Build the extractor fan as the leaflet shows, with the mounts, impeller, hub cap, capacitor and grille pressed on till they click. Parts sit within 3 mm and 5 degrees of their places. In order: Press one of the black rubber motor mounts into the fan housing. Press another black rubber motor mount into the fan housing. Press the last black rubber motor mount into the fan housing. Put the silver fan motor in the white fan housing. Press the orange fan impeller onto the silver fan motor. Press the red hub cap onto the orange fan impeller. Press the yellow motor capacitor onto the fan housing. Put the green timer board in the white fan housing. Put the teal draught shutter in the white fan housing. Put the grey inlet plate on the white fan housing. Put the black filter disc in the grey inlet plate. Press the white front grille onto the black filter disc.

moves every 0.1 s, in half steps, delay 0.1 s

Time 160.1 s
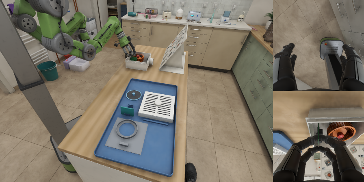C540 R494617499554583486524501597000t518494646i518508646m482506645r482495646e423588443 L388629554501600502567500425126t518574647i518426647m482426647r482574647e346591494

R490508501495500482500
R494506498496500488500
R497502498
hold
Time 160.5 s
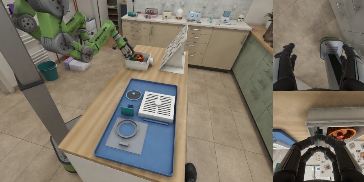C540 R493618499564575483524501597000t518494646i518508646m482506645r482495646e421589442 L388629554501600502567500425126t518574647i518426647m482426647r482574647e346591494

hold
R498500499501498498500
hold
R498502499499500497500
